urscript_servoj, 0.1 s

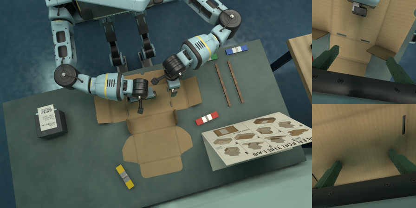R joints 116 13 -89 85 84 -89 75, 527 -16 815, 0 0 -100, -5 -100 0, 110. L joints 125 34 -86 104 93 -94 -22, 506 131 905, 3 -2 -100, -100 3 -3, 110. Torso joints 333. Base. Camera 805 -29 1986, -20 6 -98, 26 97 1
servoj([2.0159, 0.2309, -1.5449, 1.4894, 1.4595, -1.5613, 1.3042]) # right
rq_move(1) # right
servoj([2.1844, 0.5886, -1.4997, 1.8089, 1.6152, -1.6326, -0.3808]) # left
rq_move(0) # left
set_torso([0.333])
set_base([0.000, 0.000, 0.0000])

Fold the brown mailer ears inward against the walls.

servoj([2.0086, 0.2335, -1.5483, 1.4861, 1.4582, -1.5538, 1.2979]) # right
rq_move(0) # right
servoj([2.2109, 0.5807, -1.5327, 1.7884, 1.5080, -1.5666, -0.3890]) # left
set_torso([0.329])
set_base([0.000, 0.000, -0.0003])
